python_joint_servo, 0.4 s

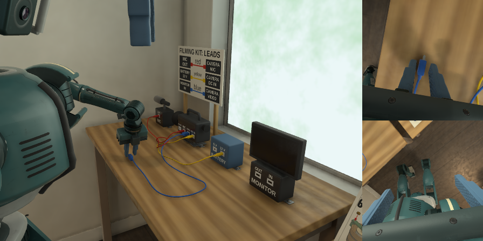R joints 148 32 -96 88 -40 115 -115, 321 -144 498, 0 0 -100, 0 -100 0, 110. L joints 97 113 -118 124 60 -88 132, 199 537 33, -15 31 -94, 90 44 0, 24. Torso joints 341. Base. Camera 346 -503 501, 5 95 -31, 100 -6 0
right.servo_j([2.578, 0.566, -1.670, 1.534, -0.691, 2.008, -2.010])
right.gripper.move(0.110)
left.servo_j([1.695, 1.971, -2.053, 2.165, 1.049, -1.533, 2.309])
left.gripper.move(0.024)
torso.move(0.341)
base.move(0.000, 0.000, 0.000)

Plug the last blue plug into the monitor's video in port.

left.servo_j([1.681, 1.959, -2.069, 2.157, 1.040, -1.505, 2.325])
